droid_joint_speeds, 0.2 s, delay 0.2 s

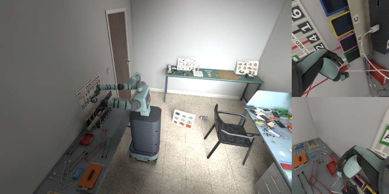R joints 107 -1 -38 38 104 -73 62, 518 279 1173, -42 58 -70, 85 53 -8, 0, tips 15 32 90, 16 43 91, 6 37 54. L joints 106 45 -114 110 88 -130 111, 534 253 971, 10 91 -41, -99 11 0, 28, tips 13 -19 104, 18 -60 105, 3 -59 105. Torso joints 236. Base. Camera -360 1462 2147, 18 -81 -55, -98 -22 -1

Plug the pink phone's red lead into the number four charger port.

[0.00, 0.00, 0.00, 0.00, 0.00, 0.00, 0.00, 1.00, 0.000, 0.000, 0.000, 0.000, 0.000, 0.000, 0.000, 0.000, 0.000, 0.01, 0.01, 0.00, 0.02, 0.01, -0.01, 0.00, 0.74, 0.003, -0.018, -0.003, -0.001, 0.009, -0.002, 0.000, 0.005, 0.000, 0.000, 0.000, 0.000, 0.00]
